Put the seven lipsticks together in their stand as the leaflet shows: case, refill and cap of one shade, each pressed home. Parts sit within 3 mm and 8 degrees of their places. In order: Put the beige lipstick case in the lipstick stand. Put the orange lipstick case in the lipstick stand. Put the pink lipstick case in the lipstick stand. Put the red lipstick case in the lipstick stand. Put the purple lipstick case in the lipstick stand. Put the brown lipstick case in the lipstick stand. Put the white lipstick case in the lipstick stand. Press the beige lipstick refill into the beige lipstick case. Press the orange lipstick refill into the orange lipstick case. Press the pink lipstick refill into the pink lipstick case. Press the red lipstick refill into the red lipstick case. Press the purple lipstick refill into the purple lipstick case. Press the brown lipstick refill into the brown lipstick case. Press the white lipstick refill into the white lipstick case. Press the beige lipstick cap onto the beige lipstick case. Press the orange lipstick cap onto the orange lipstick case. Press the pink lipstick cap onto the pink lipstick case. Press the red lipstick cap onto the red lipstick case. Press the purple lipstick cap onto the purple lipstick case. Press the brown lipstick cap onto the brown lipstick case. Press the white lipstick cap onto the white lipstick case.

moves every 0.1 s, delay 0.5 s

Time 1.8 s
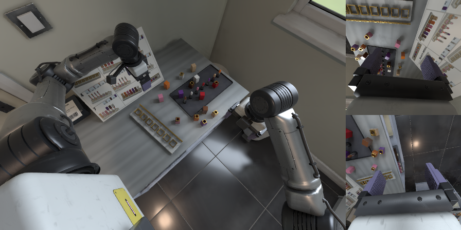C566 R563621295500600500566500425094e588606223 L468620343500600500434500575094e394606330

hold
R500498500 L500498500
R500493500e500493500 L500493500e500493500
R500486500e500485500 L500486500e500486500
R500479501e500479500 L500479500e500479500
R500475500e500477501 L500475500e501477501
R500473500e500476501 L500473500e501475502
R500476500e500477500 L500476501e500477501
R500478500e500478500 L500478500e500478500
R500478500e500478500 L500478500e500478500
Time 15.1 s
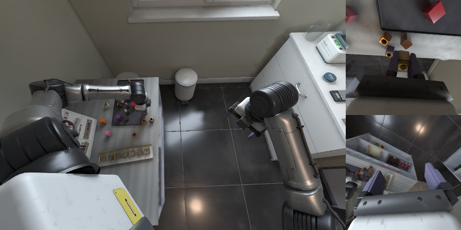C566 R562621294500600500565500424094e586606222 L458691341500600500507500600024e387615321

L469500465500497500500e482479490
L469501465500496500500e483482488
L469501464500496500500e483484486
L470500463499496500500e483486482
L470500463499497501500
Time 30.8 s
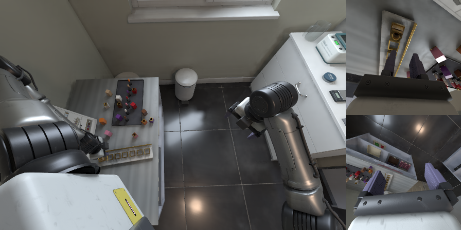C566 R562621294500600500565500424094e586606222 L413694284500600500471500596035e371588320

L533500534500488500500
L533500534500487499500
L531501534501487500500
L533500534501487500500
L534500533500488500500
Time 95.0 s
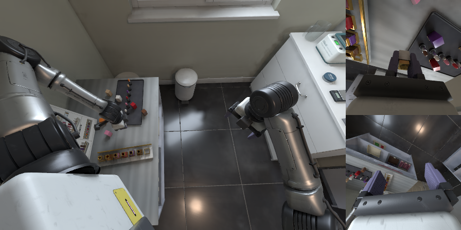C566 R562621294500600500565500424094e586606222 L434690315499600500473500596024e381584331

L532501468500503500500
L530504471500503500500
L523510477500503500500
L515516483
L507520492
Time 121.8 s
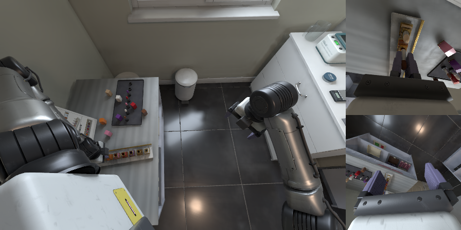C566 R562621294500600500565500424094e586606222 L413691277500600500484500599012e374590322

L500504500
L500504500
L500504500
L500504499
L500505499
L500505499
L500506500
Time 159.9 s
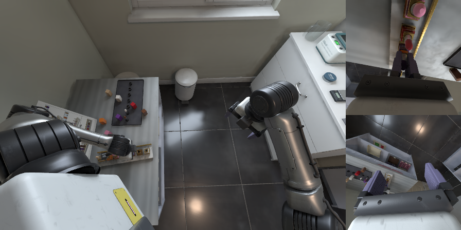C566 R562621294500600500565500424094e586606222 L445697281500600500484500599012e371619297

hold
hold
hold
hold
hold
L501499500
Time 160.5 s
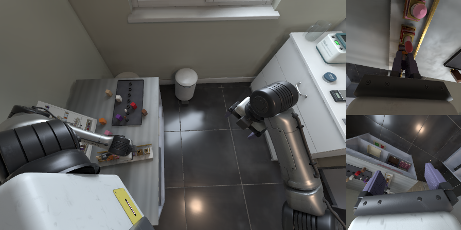C566 R562621294500600500565500424094e586606222 L445698281500600500484500599012e372619296

L501498500
L501498500
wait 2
L500501500
L500503501
L500504501
hold
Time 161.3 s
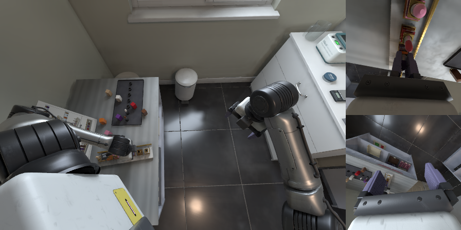C566 R562621294500600500565500424094e586606222 L445698281500600500484500599012e372619296

L500503500
hold
hold
L501502500500500500514
L501501500
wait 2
L500500500
hold
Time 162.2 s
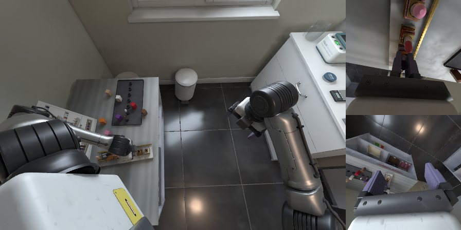C566 R562621294500600500565500424094e586606222 L445698281500600500484500599012e372619296

hold
hold
L499496500
L499492499
L499484500
L499477502
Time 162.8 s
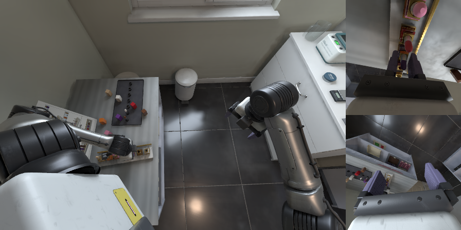C566 R562621294500600500565500424094e586606222 L445698281500600500484500599026e372619296

L497472511500501500500
L494472522
L491481533500502500500
L489491539500503500500
L487499542500503500500
L485501544500503500500
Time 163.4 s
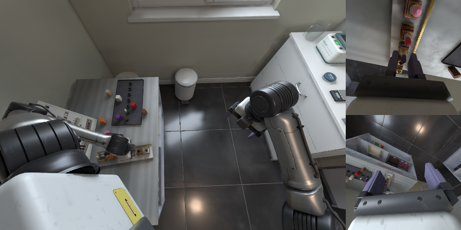C566 R562621294500600500565500424094e586606222 L445692281500600500484500599026e370616299

L485500545500503500500
L485499545500503500500
L487499546500503500500
L488500545500503500500
L489505543500503500500
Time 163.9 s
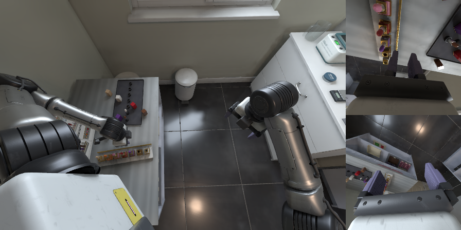C566 R562621294500600500565500424094e586606222 L440684298500600500488500599026e371597316

L489512540500503501500
L491523530
L494531517500501500500
L496533506
L499530501
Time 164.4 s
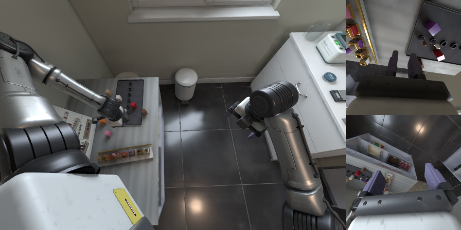C566 R562621294500600500565500424094e586606222 L433684321500600500493500600026e381575333

L501524501
L501520500
L500514500
L500510500
L500505500
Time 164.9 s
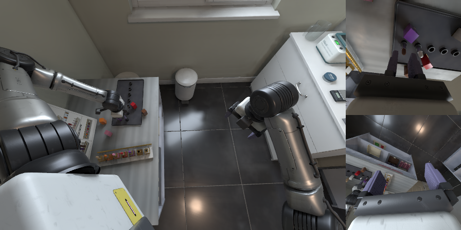C566 R562621294500600500565500424094e586606222 L429696334500600499496501600026e376588326

L500503500
L500501500
L500500500500500500483
hold
L500500500
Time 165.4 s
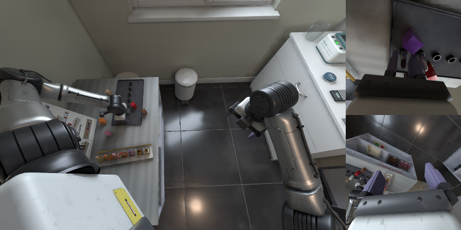C566 R562621294500600500565500424094e586606222 L429705335500600500496500600026e375599320

hold
hold
hold
hold
hold
L500500500500500500496
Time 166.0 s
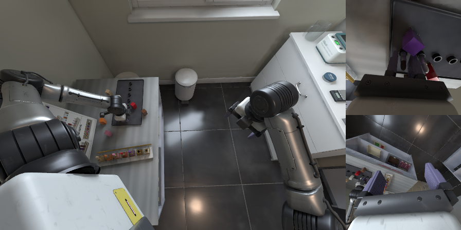C566 R562621294500600500565500424094e586606222 L429706334500600500496500600021e375600319

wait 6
L500496500
L501490499
L501479501
L501470501
L502463497
L505463489500499500500
L513472475
L519484464499498500500e495506494
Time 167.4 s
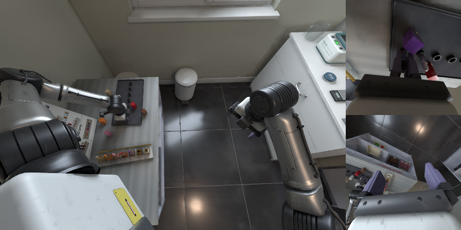C566 R562621294500600500565500424094e586606222 L429704334500600500496500600012e375598320

L521494457499497500500
L519499457500497500500
L520501459500497500500
L521501459500497500500
L522501459500497500500
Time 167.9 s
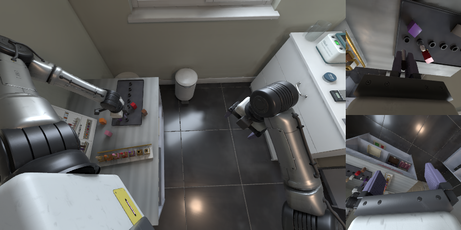C566 R562621294500600500565500424094e586606222 L432688330500600500496500600012e379579331

L522500460500497500500
L521500463500497500500
L518499465
L515501469500498500500
L513503473500498500500
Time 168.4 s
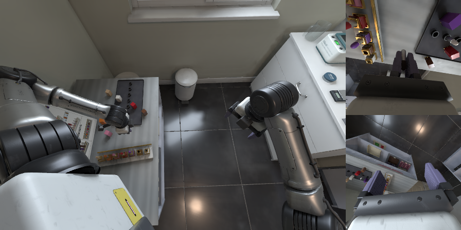C566 R562621294500600500565500424094e586606222 L442686308499600500490500600012e372598317

L510506479
L506508485500499499500
L502509492
L500509497
L500507500
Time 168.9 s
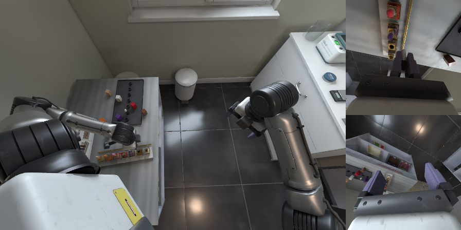C566 R562621294500600500565500424094e586606222 L452686290499600500486500599012e374618303

hold
L500501500
hold
hold
hold
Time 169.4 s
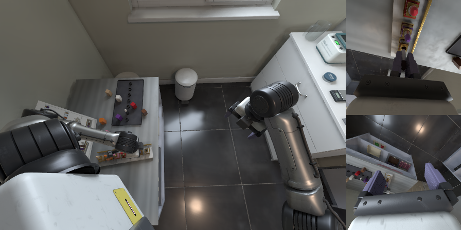C566 R562621294500600500565500424094e586606222 L455690283500600500484500599012e376625296

hold
L499501500
L499503501
L500504501
L500504500
L500504500
L500505499
L500505499
L500505499
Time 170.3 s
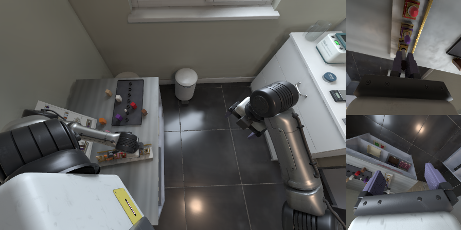C566 R562621294500600500565500424094e586606222 L455691283500600500484500599012e376625296

L500506500
L500506501
L500505501
L500505501
L500506500
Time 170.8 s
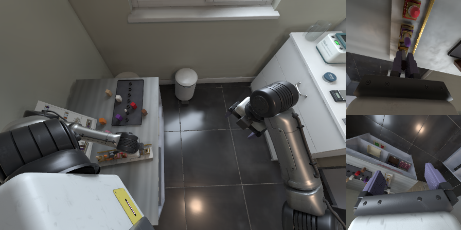C566 R562621294500600500565500424094e586606222 L455694283500600500484500599012e377626295

L500506500
L500504500
L500503500
L500504500
L500500500
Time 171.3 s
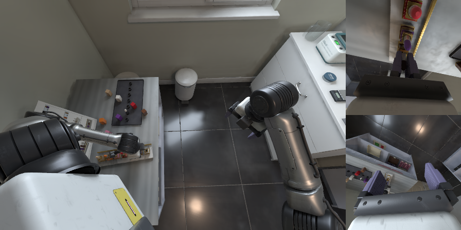C566 R562621294500600500565500424094e586606222 L455697283500600500484500599012e377627295

hold
hold
hold
hold
hold
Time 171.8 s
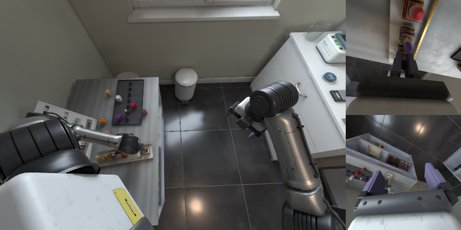C566 R562621294500600500565500424094e586606222 L455698283500600500484500599012e377627294

L500499500
L501497500
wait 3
L500502500
L499504500
L499504500
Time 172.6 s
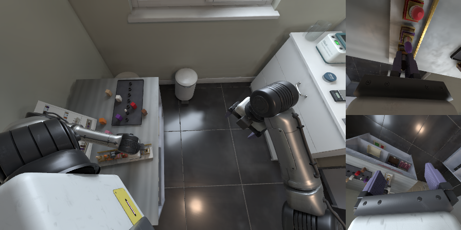C566 R562621294500600500565500424094e586606222 L455698283500600500484500599012e377627294

L500503500
hold
hold
L500502499500500500514
L500501499
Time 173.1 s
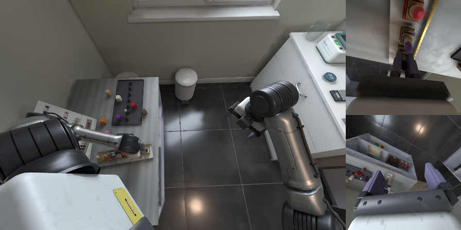C566 R562621294500600500565500424094e586606222 L455698283500600500484500599012e377628294

hold
L500500500
hold
hold
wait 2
L500496500
